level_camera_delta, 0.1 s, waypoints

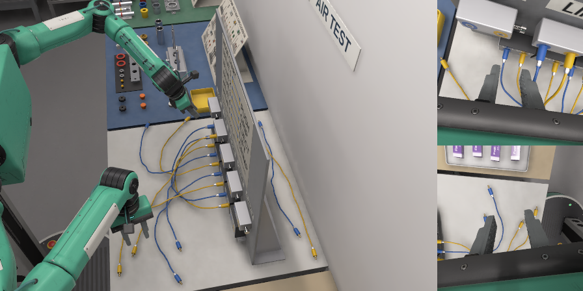R -220 1021 555, 8 99 -15, -90 1 -44, 40. L -88 1126 1146, 46 88 13, 27 0 -96, 29. Base. Camera 1355, 0 76 65, 100 0 0

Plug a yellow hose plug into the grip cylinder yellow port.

R501500500 L478510540500482500500 B500500500
